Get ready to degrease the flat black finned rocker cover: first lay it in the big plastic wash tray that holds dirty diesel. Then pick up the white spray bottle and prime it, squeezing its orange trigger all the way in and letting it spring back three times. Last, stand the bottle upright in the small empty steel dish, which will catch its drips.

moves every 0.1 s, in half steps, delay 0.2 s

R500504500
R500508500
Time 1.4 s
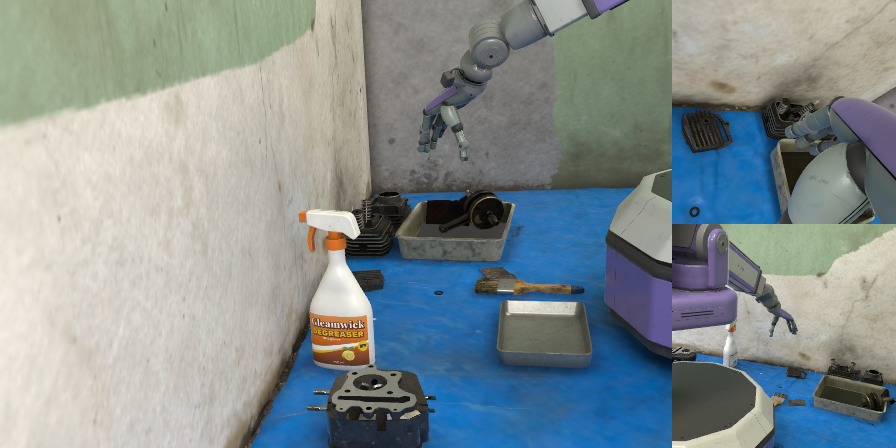C516 R545573619500600500441500581093t515490622i521603619m504605623r487605619l472601598e584514591

R498516501e504500501
R498528501e504512501
R500540500e504524501
R500550500e504534501
R500560500e504542501
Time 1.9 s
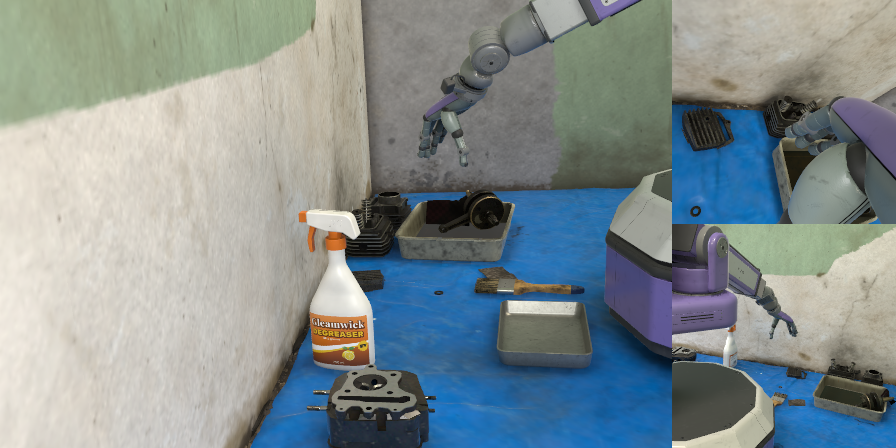C516 R545578620500600500441500581093t515490622i521603619m504605623r487605619l472601598e585519592

R498562499e502544501
R498556499e502538499
R500548500e504532501
R500550500e504532501
R500548500e504530501
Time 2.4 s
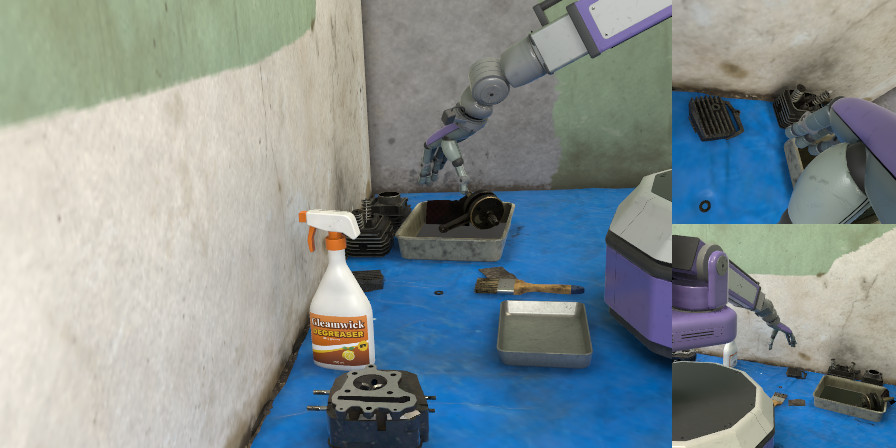C516 R545592619500600500441500581093t515490622i521603619m504605623r487605619l472601598e584532591

R498540501e502524499
R500540500e504524501
R500546500e504530501
R500550500e504534501
R498552501e502536501
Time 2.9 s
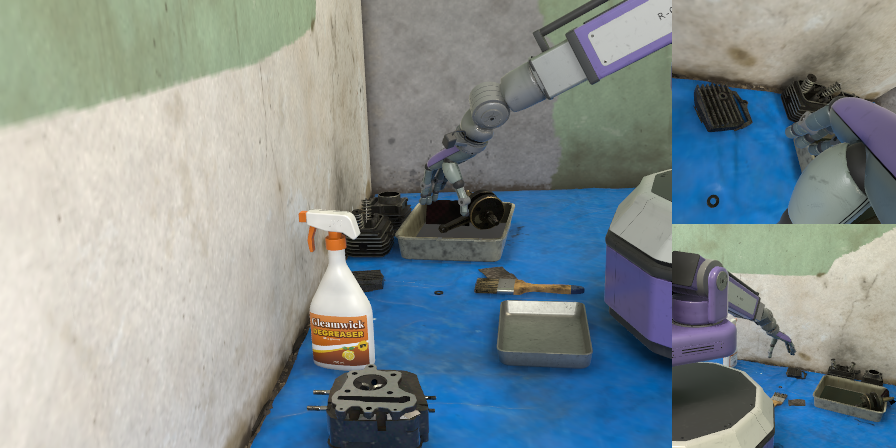C516 R545602619500600500441500581093t515490622i521603619m504605623r487605619l472601598e585543591

R500552500e502536501
R500550500e502532499
R500540500e504526499
R500530500e504514499
hold
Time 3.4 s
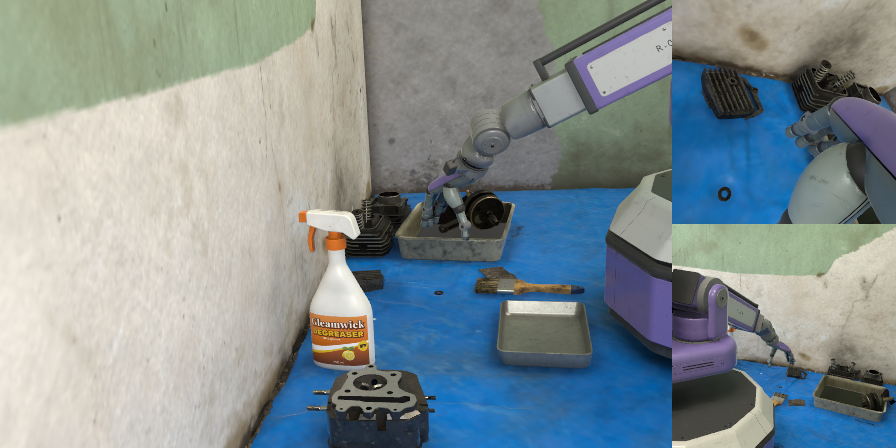C516 R545614620500600500441500581093t515490622i521603619m504605623r487605619l472601598e585555591

hold
hold
hold
R485504506500504500500
R469502514500508500500
R441496528499516502500
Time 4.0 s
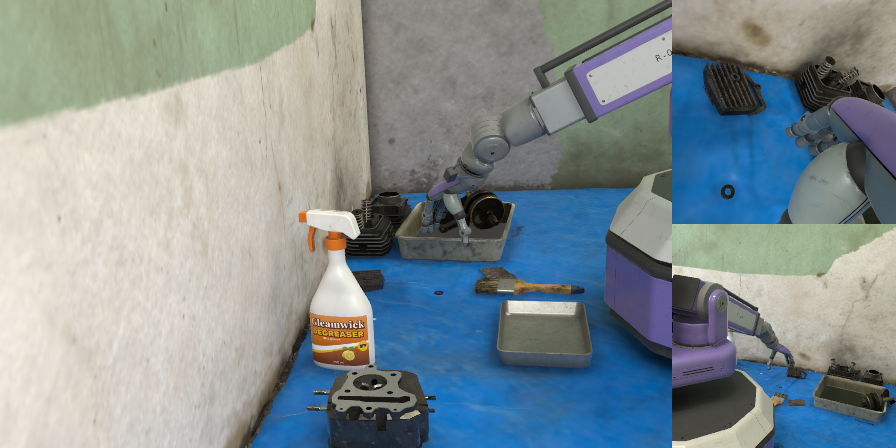C516 R544615620500600500441500581093t515490622i521603619m504605623r487605619l472601598e584556592

R417490540499526504500
R395484548499536504500
R380482554499544504500
R374492557499550502500
R382510555500552500500
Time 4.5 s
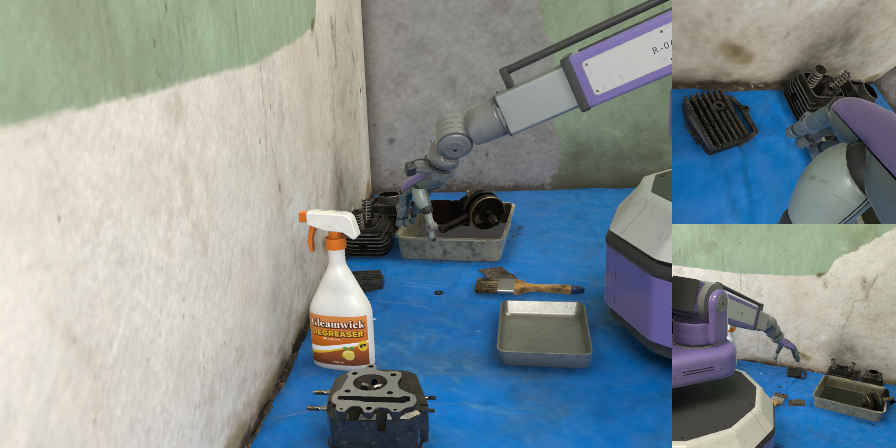C516 R525612629497600499461500592093t515490622i521603619m504605623r487605619l472601598e558555598

R412536543501542498500
R445556529503528495500
R474554513503514495500
R490538503501506496500
R499520498
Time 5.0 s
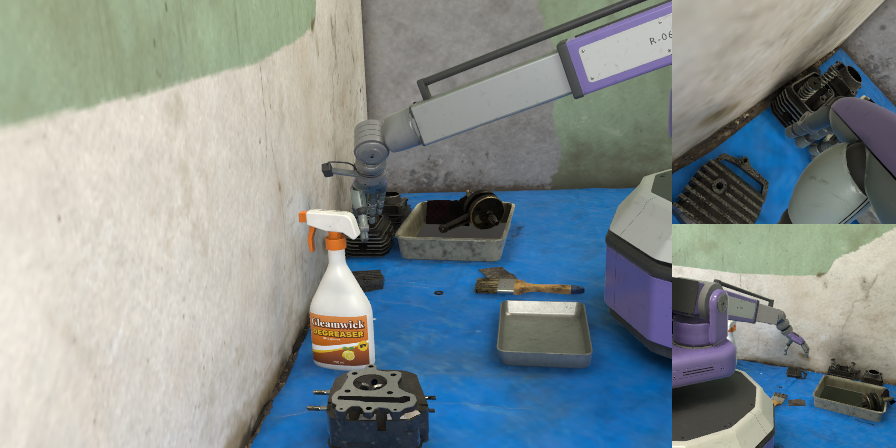C516 R502618640499600500496500600093t515490622i521603619m504605623r487605619l472602598e529563605

R500510500
hold
hold
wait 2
R498508501
hold
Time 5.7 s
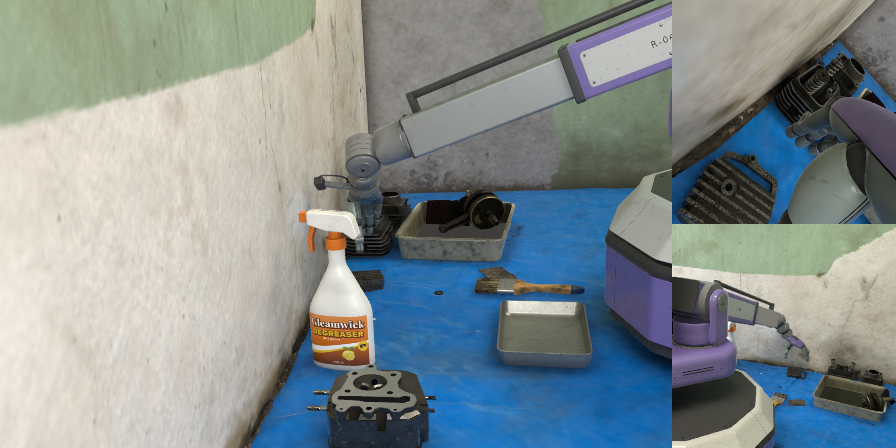C516 R501621640500600500497500600093t515490622i521603619m504605623r487605619l472602598e528565605

hold
hold
R501516498
R503530497498498501500
R505550495
R504566493500498500500
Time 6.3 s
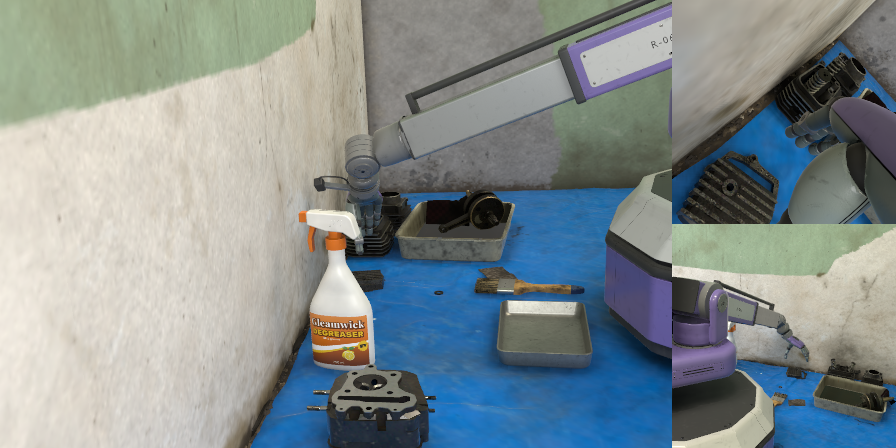C516 R501623640500600500497500600093t515490622i521603619m504605623r487605619l472602598e528567605

R504568493
R503558495
R503548495
R501540498
R502528499
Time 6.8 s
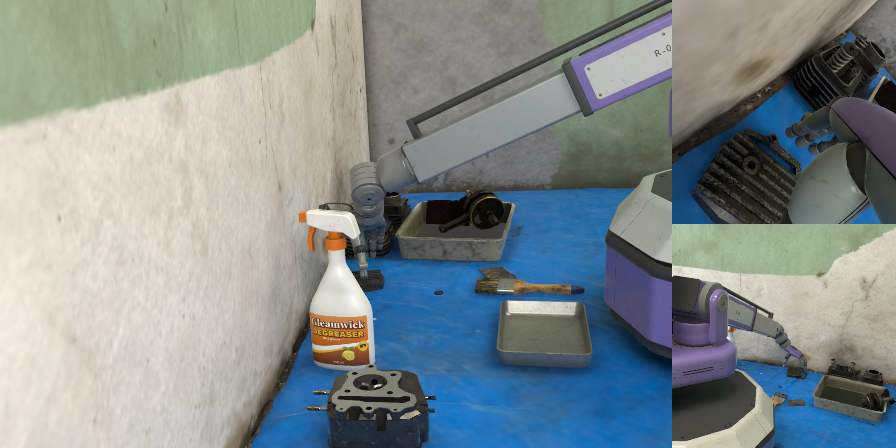C516 R502638638500600500496500600093t515490622i521603619m504605623r487605619l472602598e529580604

R500518500
R500510500
hold
Rt500502500i500499501m500498500r500498500l500499501
Rt500505500i500496501m500495500r500495500l500497502
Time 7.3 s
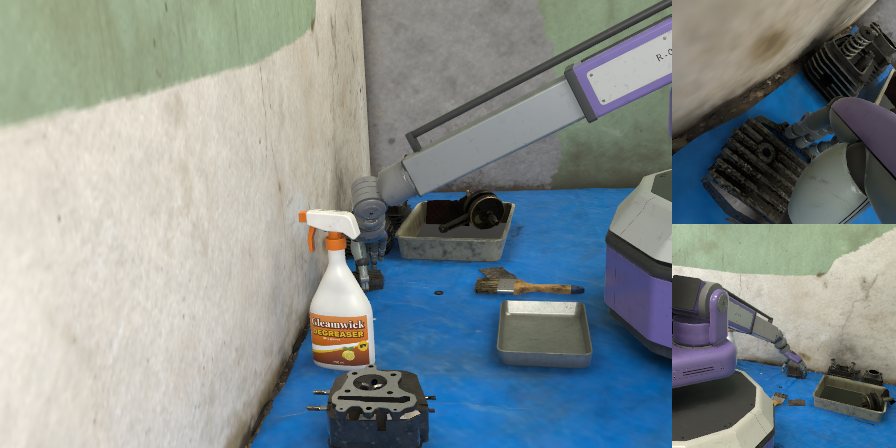C516 R503642638500600500496500600093t515490622i521603619m504605623r487605619l472602598e529583604

Rt500508500i500493502m500492500r500492500l500494503
Rt500510500i500491503m500490500r500490500l500493504
Rt500511500m500489500r500490500l501492504
Rt500512500i500501500m500489500r500490500l501493503
Rt500507500i500501500m500501500r500497500l500497501
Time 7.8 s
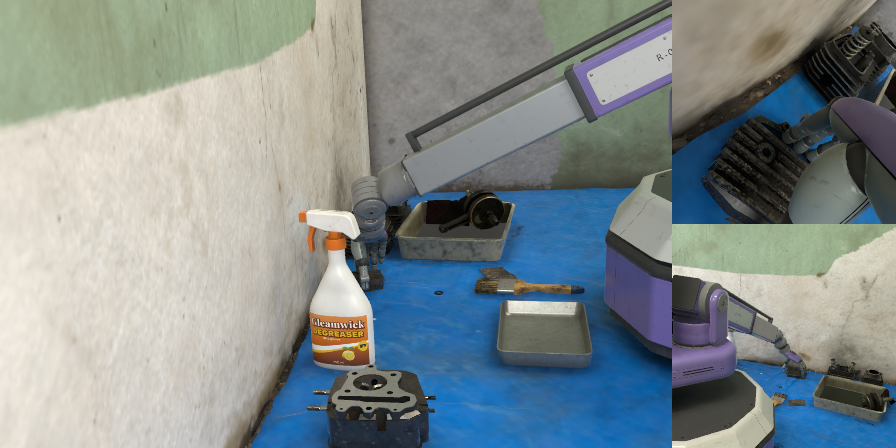C516 R503642638500600500496500600080t515500622i521595621m504595623r488594620l472593603e529583604

Rt500513500i500494501m500497500
Rt501526499i499486502m500493500r500497500
Rt502535496i499482502m500488500r500495500
R500506500
Rt502533496i500483502m500487499l500498501
Rt502530496i500484502l500497501
hold
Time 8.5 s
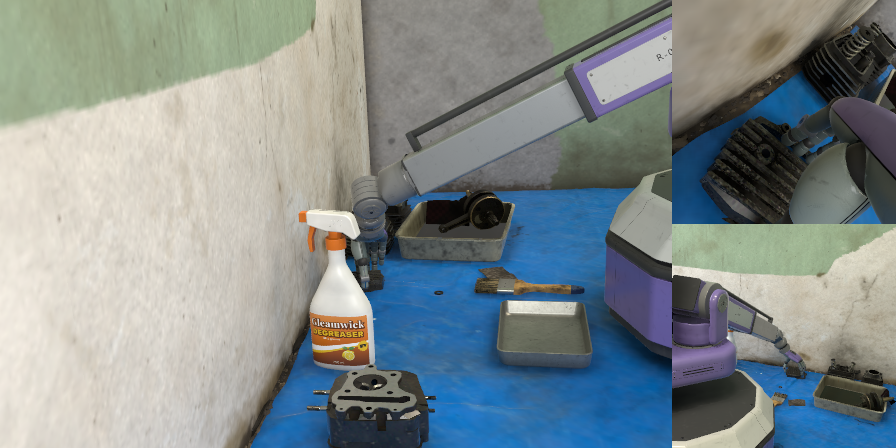C516 R503642638500600499496501600075t515503622i521594622m504593623r487591619l472588605e529583604

Rt501525498i500487502m501490500
Rt500518499i500491502m501492500r500497500
Rt500511500i500494501m500494500
Rt500509500i500496501m500495500r500498500
hold
R498508499
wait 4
R499510498
hold
hold
R499512498
hold
hold
hold
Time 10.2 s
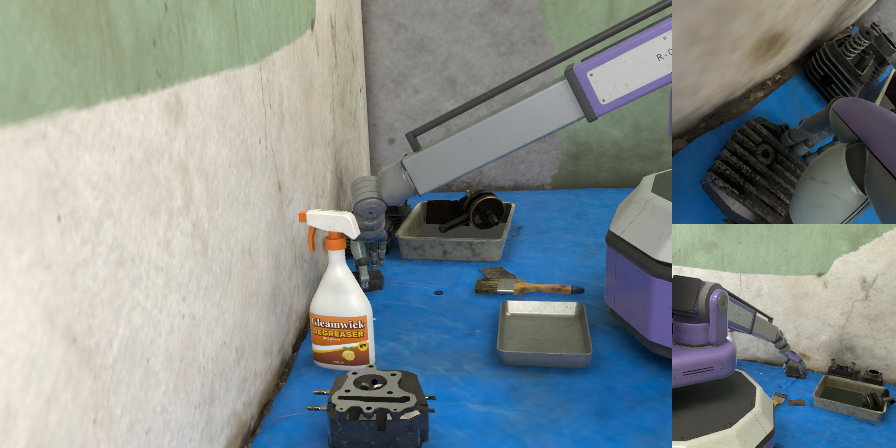C516 R503642638500600500496500600077t514502622i521594622m504594623r487591619l472587605e529583604

R500504500
hold
hold
hold
R500504500
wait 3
Rt500507500i500497500m500497500
Rt500502500i500499500m500499500r500499500
Rt500499500i500501500m500501500r500501500
Rl500501500
Rt500499500i500501500m500501500r500501500
Rt500499500i500501500m500501500r500502500l500502499
Rt500496500i500503499m500504500r500504500l500503499
Rt500495500i500503499r500504500l500503499
Rr500503500l500503499
Rt500499500r500504500l500505498
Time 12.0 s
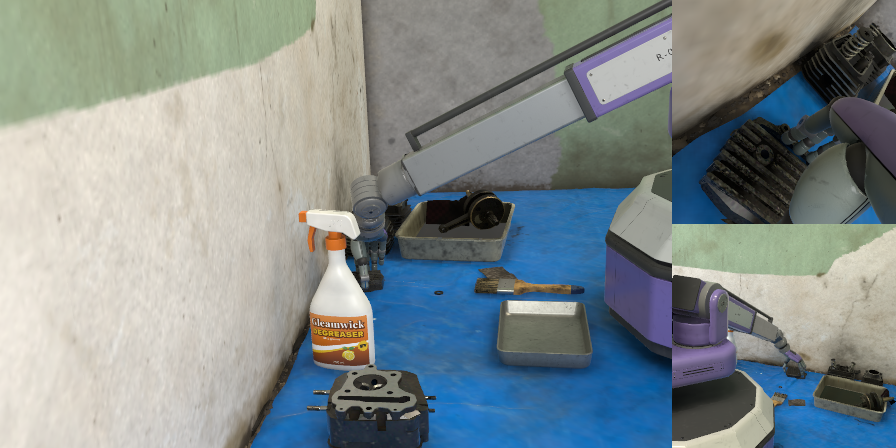C516 R503642638500600500496500600084t515498622i521597621m504597623r487595619l472590604e529583604

Rl500506498
Ri500499500
hold
hold
hold
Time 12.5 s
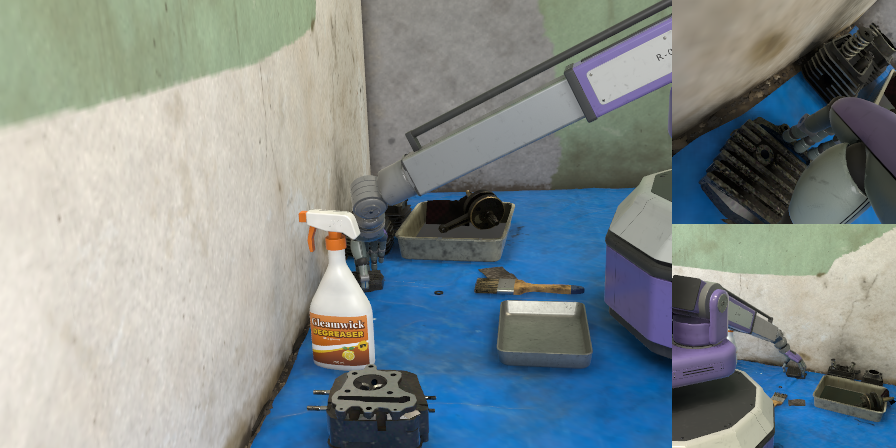C516 R503642638500600500496500600087t515496622i521598621m504598623r487599619l472597601e529583604

hold
R499510498
R501514496
R501514496
R501514498t501500500
hold
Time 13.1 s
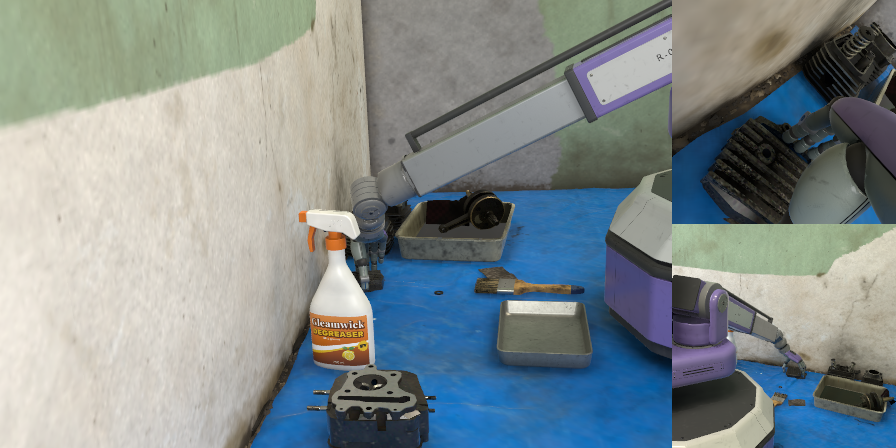C516 R503642638500600500496500600086t514497622i521597621m504598623r487599619l472597601e529583604

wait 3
Rt501501500i500488502m500499500r500498500l500499500
Rt501505500i500483502m500495500r500495500l500497502
Rt500508500i500489502m500491500r500491500l501494503
Rt500501500m500488500r500490500
Rm500487500r500489500l501494502
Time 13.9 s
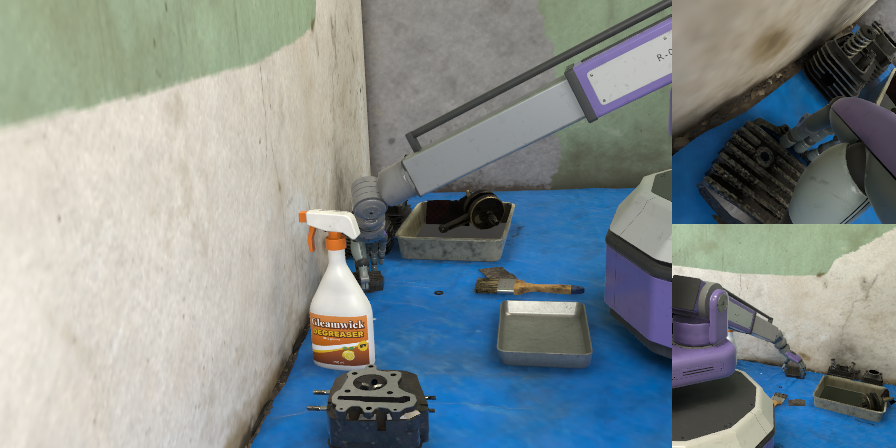C516 R503642638500600499496501600081t515497622i521591622m504596622r487594619l472594602e529583604

Rm500487500r500494500l500493502
Rt501512501i499489501m500499500r500499500
R501514498t501527500i499483501m500497500r501497500
R501512498t502540497i499477500m500494500r501496500
R499506498m501492500
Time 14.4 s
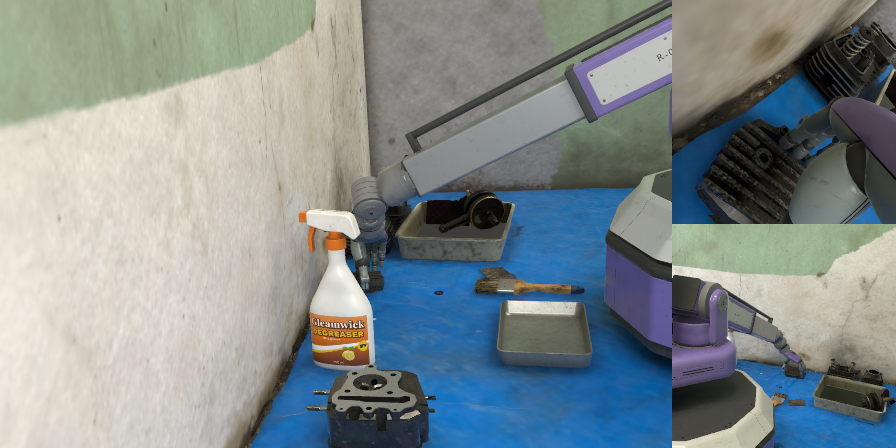C516 R503642638500600499496500600078t515497622i521590622m504590623r487587619l472585605e529583604

R500492500i500476500r500495500
R501472502t502536496
R503454503t502532497i500479500r500494500
R508440506t502534497i499478500
R517438508
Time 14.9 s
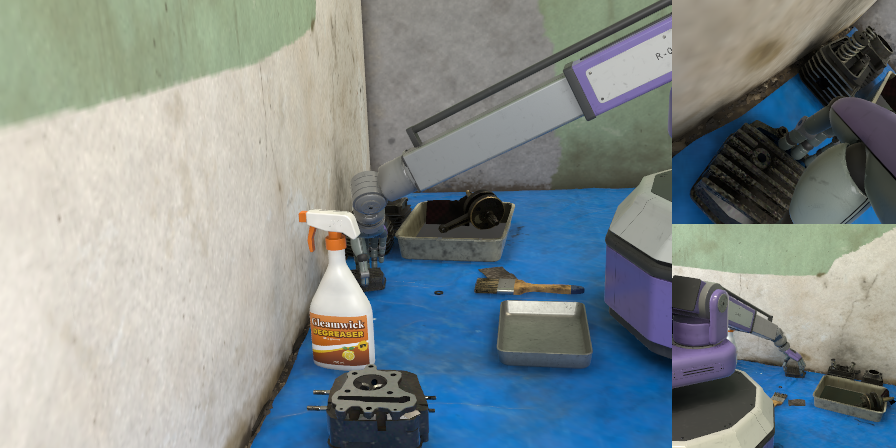C516 R503636638500600500496500600073t515500623i521588623m504589623r488587619l472585605e529578604

R521442509
R523454509
R517470508t502535496
R507486504
R502496501
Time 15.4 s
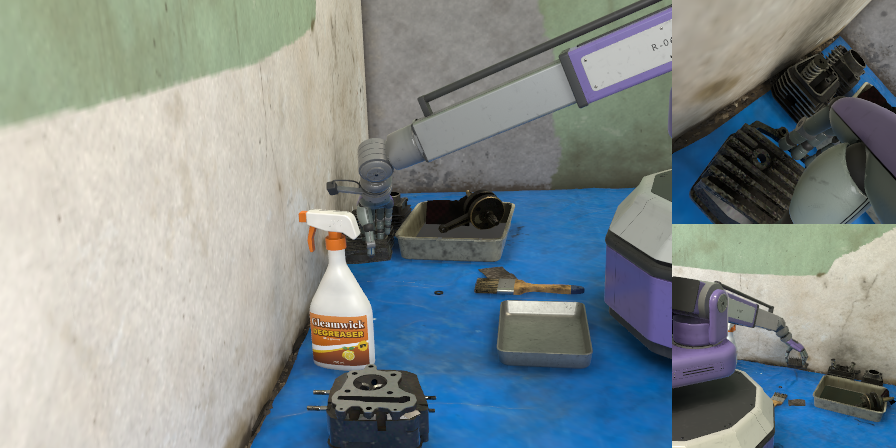C516 R508623640500600500496500600073t515500623i521588623m504588623r487587619l472585605e535566605

hold
hold
hold
R509500510500492500500
R523494523500484500500
R546486542500470500500
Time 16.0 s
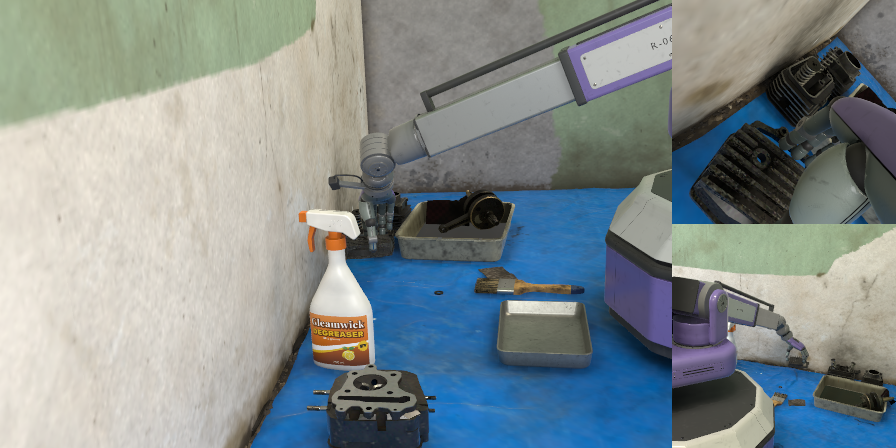C516 R508622641500600500494500600073t515500623i521588623m504588623r487587619l472585605e536565606

R563480558500458500500
R571482568500452500500
R571486575500450500500
R571494577500448500500
R575498576500448500500
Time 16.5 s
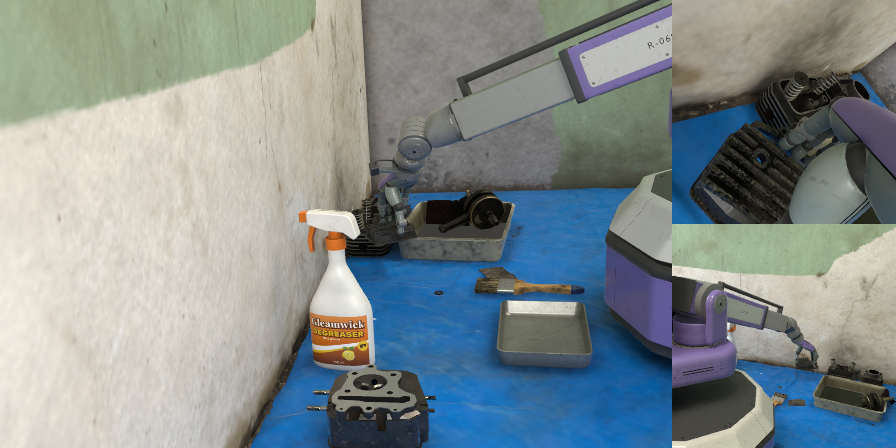C516 R524617655500600499459501591073t515500623i521588623m504588623r487587619l472585605e559560621

R579500575500448500500
R582500576500448500500
R584502575500448500500
R581506574502448499500
R579508573502448499500
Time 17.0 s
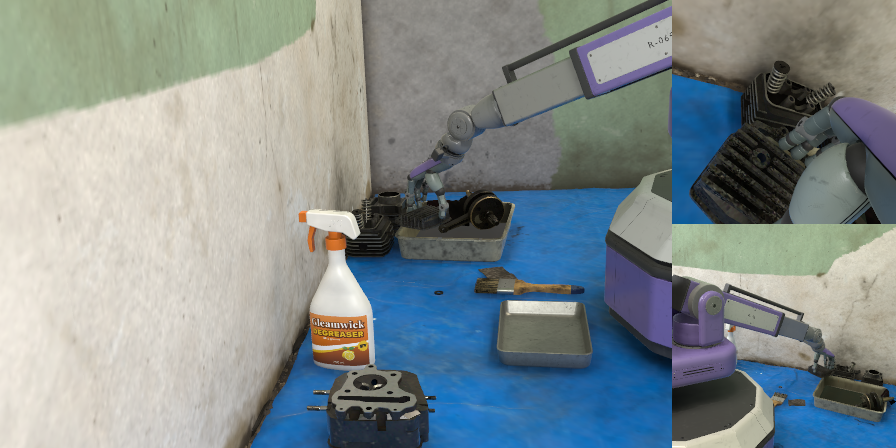C516 R544617675500600499422501563073t515500623i521588623m504588623r487587619l472585605e584559645

R571512568500450500500
R555532554500462500500
R539556538500474500500t500534496i500478500m499494500
R521574517
R509578502
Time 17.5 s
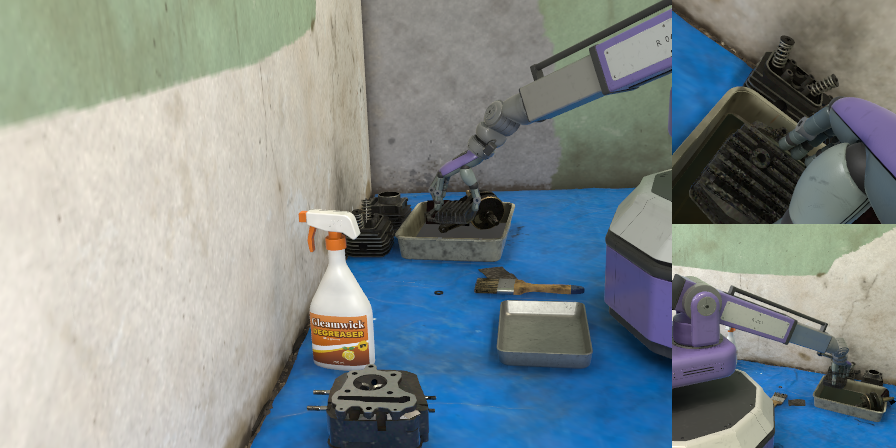C516 R561623690500600500404500529073t515500623i521588623m504588623r487587619l472585605e601565666

R499566498
R498548499
R498534501
R500524500
R501516502
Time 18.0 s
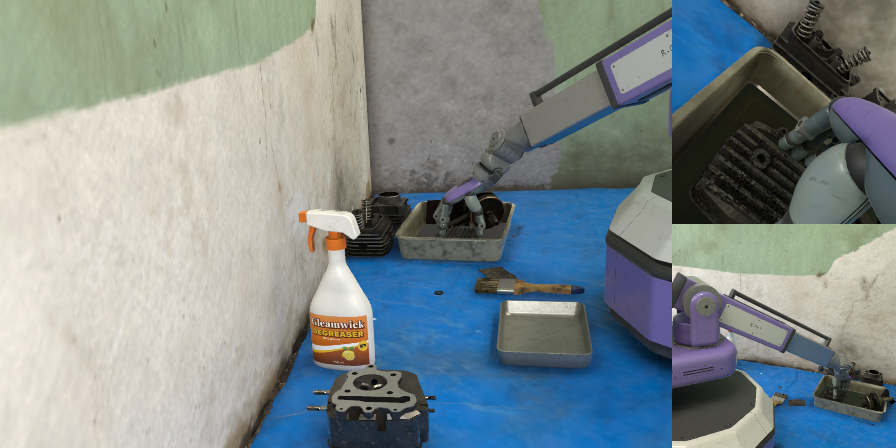C516 R561638690500600500404500528073t514500623i521588623m504588623r487587619l472585605e601578668

R500510500
hold
hold
hold
R500504500
R500508500
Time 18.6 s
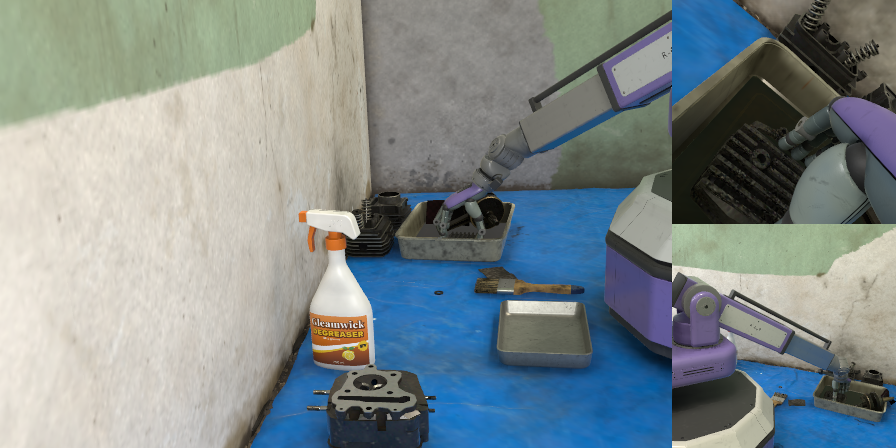C516 R561640690500600500404500528073t514500623i521588623m504588623r487587619l472585605e601579668

hold
R500506500
hold
hold
hold
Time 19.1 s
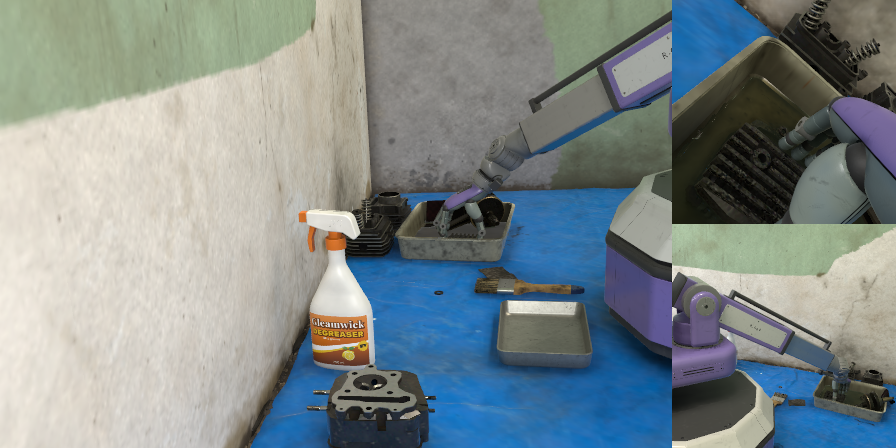C516 R561640690500600500404500528073t514500623i521588623m504588623r487587619l472585605e601580668

hold
hold
hold
hold
hold
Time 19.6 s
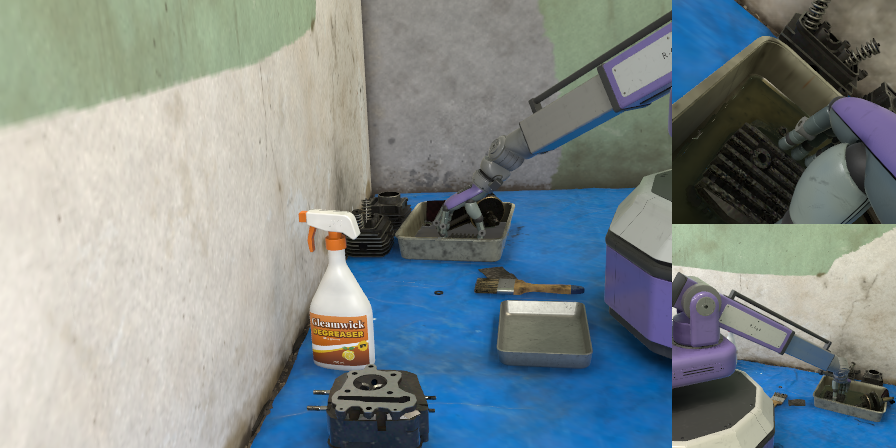C516 R561640690500600500404500528073t514500623i521588623m504588623r487587619l472585605e601580668

R500502500
hold
hold
hold
hold
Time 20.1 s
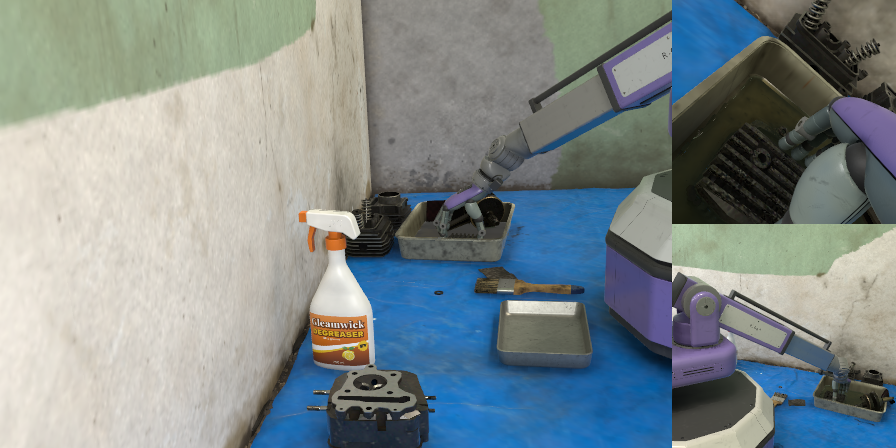C516 R561640690500600500404500528073t514500623i521588623m504588623r487587619l472585605e601580668

R500504500t500519500i500488501m500497500r500497500
Rt500502500i500499500m500499500r500499500
Rt500499500i500501500m500501500r500501500l500501500
hold
Rt500499500m500501500r500501500l500501499
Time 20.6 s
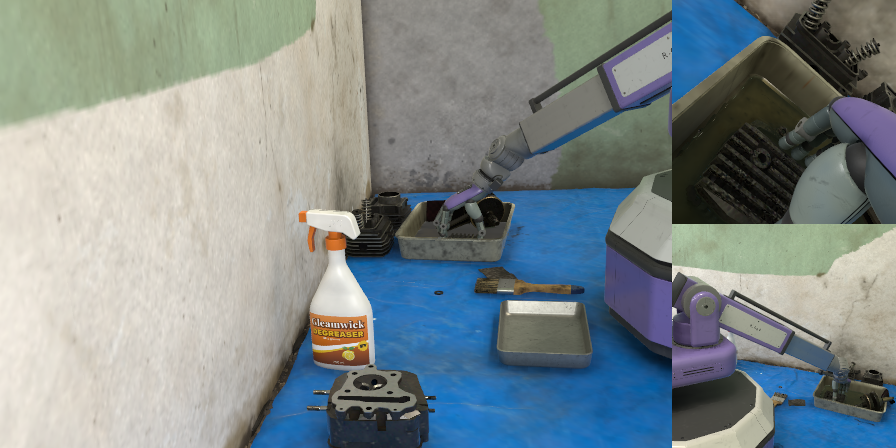C516 R561640690500600500404500528075t515499623i521590623m504589623r487587619l472585605e601580668

Ri500501500m500501500r500501500l500501499
Rt500496499i500504499m500505500r500504500l500504499
Rt500494499i500509498m500509500r500511500l500509497
Rt500496499m500509500r500508500l500509497
Rt501500500i500504499r500506500l500507497
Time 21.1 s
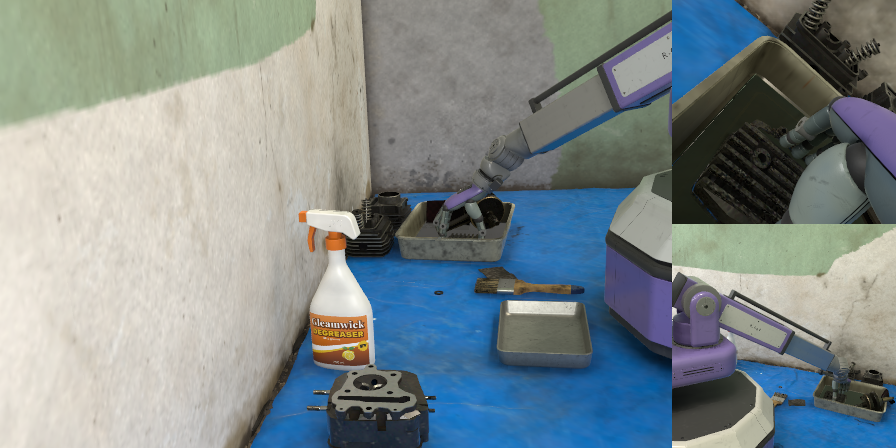C516 R562640690500600500404500528082t514496622i521593622m504593623r487591619l472588604e601580668

Rt501502500r500503500l500504498
hold
Rt500501500
Rt500501500
hold
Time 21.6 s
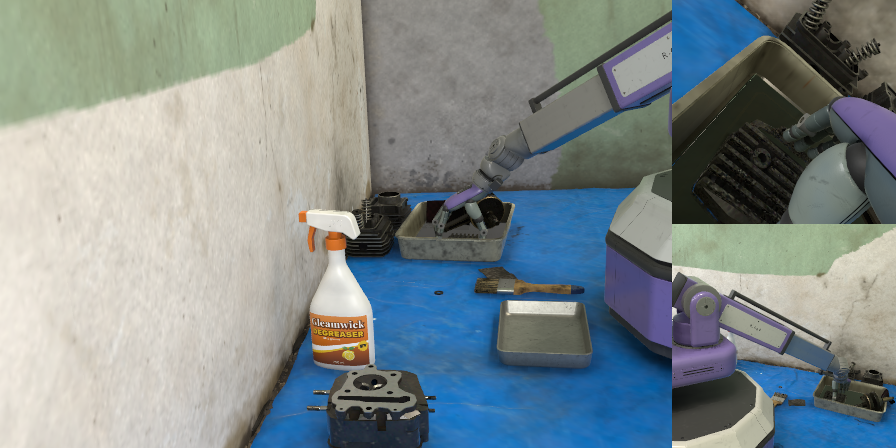C516 R562640690500600500404500528090t515495622i521599620m504600623r487600619l472597601e601580668

R500502500
R500492500
R498476501
R498446499500498500500
R497418495502498501500
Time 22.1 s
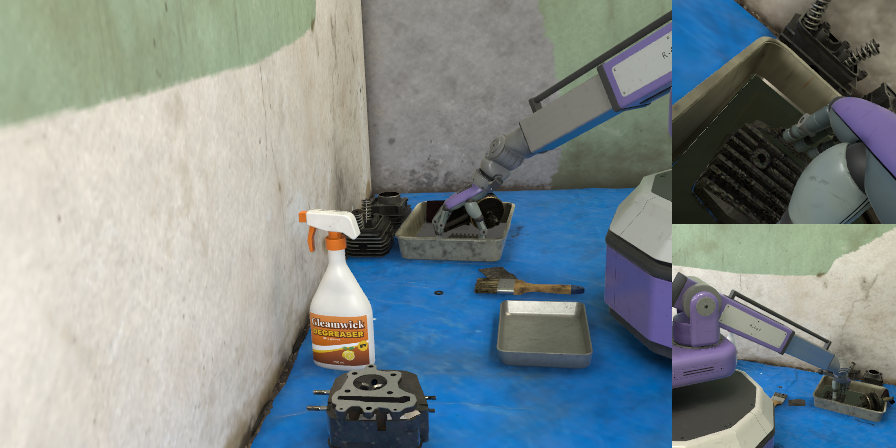C516 R562639690500600500404500528089t515495622i521599620m504600623r487600619l472597601e601578668

R488400476505496503500
R471398454508492506500l500501500
R457416429508490508500
R449440408505492511500t500499500i500501500r500501500l500501499
R446460394498504517500
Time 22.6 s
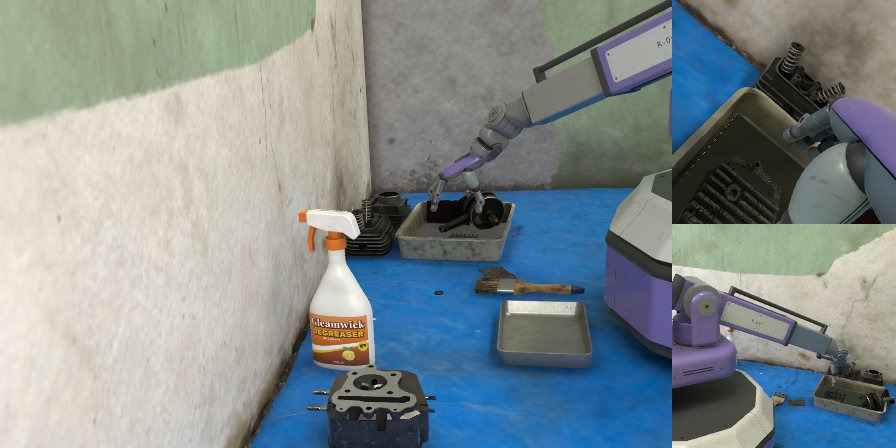C516 R557616684497600504403496524089t515495622i521599620m504600623r487600619l472598601e599557658

R444474386493516522500m500501500
R447484382489524528500t500499500i500501500r500501500
R451488381487528530500m500502500l500501500
R457492381483528529500t500499500i500501500
R460498376481530530500t500499500r500501500
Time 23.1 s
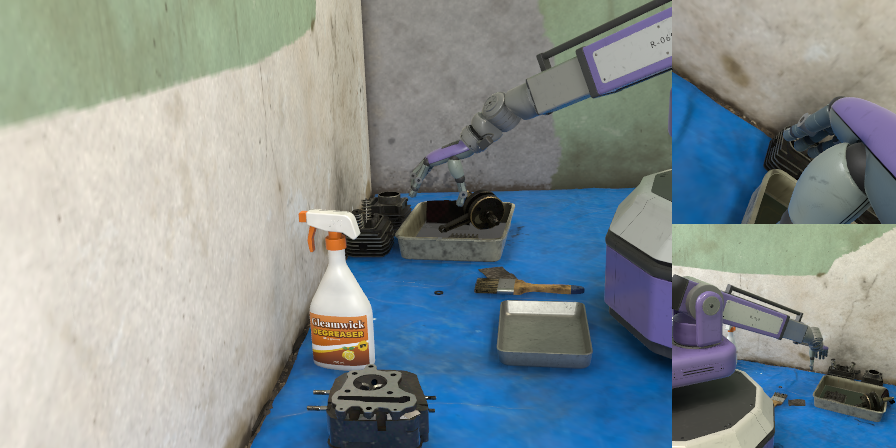C516 R543606656479598503408480535091t515494622i521600620m504601623r487602619l472599600e596555629

R463502373480530528500t500498500i500501500m501501500l500501499
R466502370480528526500
R474502391481522522500i500501500m500501500r501501500
R480506416485518514500
R485506434487514512500r500501500
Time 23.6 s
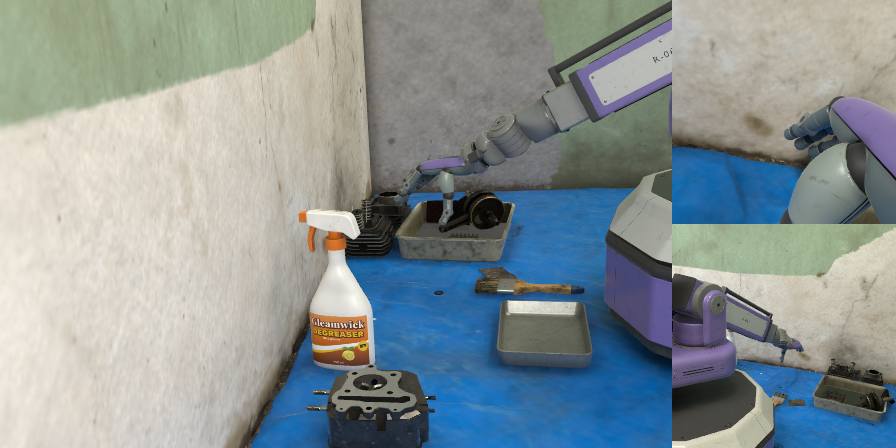C516 R532604623456590496428467561093t515492622i521601620m504602623r487603619l472600599e595559599

R485506436488512511500i500501500m500501500
R483506418486516516500t500499500r500501500l500501499
R476504391480524520500
R473506373476528521500t500499500i500501500m500501500r500501500
R473508371476530521500
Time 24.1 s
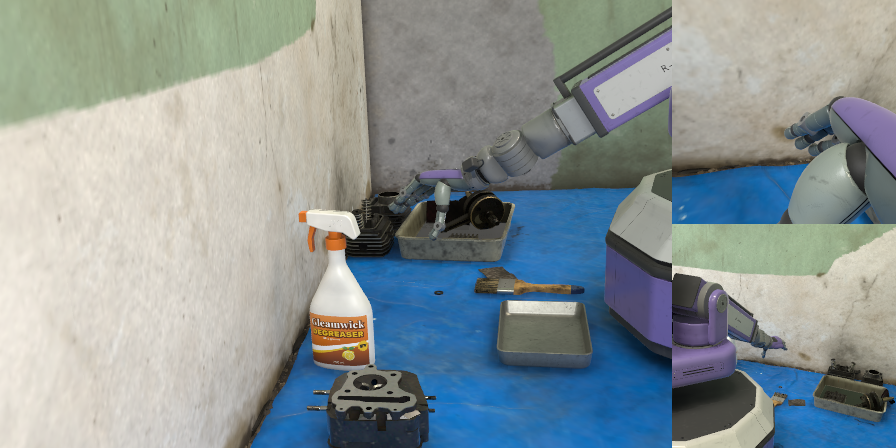C516 R527603603444583493443468575093t515492622i521602619m504604623r487605619l472601599e593562579

R475508372476532521500t500499500m500501500
R479506371474532521500i500501500
R483506370475536523500
R485510370475540523500
R482514381475544523500
